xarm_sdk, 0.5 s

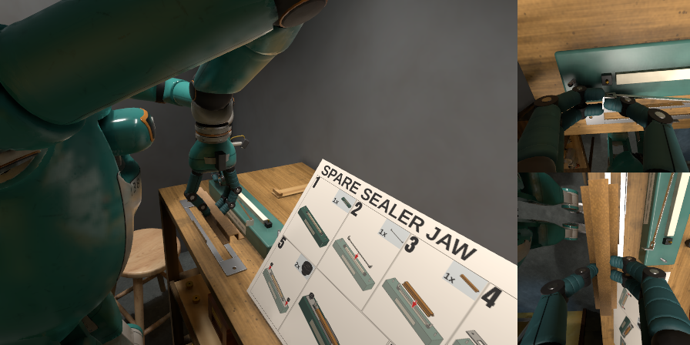R 290 -60 147, 0 0 -100, 98 18 0, 13, tips 0 -15 145, 12 14 145, -12 14 145. L 364 202 63, 0 0 -100, 4 -100 0, 0, tips 0 8 128, 12 -7 130, -12 -7 129. Base. Camera 182 -606 486, 31 85 -42, 94 -32 5
right.set_servo_cartesian([290.1, -60.3, 147.1, 179.9, 0.1, 100.6])
right.set_gripper_position(86)
right.move_thumb(0.0, -15.4, 144.7)
right.move_index(11.5, 14.4, 145.3)
right.move_middle(-11.5, 14.4, 145.3)
left.set_servo_cartesian([363.8, 202.5, 63.2, -180.0, -0.3, 2.4])
left.set_gripper_position(0)
left.move_thumb(0.0, 7.5, 128.4)
left.move_index(11.5, -7.0, 129.9)
left.move_middle(-11.5, -6.8, 129.5)
base.move(0.0, 0.0, 0.0)

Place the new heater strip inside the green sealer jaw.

right.set_servo_cartesian([290.0, -60.4, 147.2, 179.9, 0.1, 100.6])
right.set_gripper_position(0)
right.move_thumb(0.0, 20.4, 121.2)
right.move_index(11.5, -10.8, 132.9)
right.move_middle(-11.5, -10.8, 133.0)
left.set_servo_cartesian([371.7, 210.1, 98.6, -180.0, -0.4, 14.6])
left.set_gripper_position(3)
left.move_thumb(0.0, -0.5, 123.4)
left.move_index(11.5, 1.0, 125.9)
left.move_middle(-11.5, 1.2, 125.5)
base.move(-0.1, 0.0, 0.0)
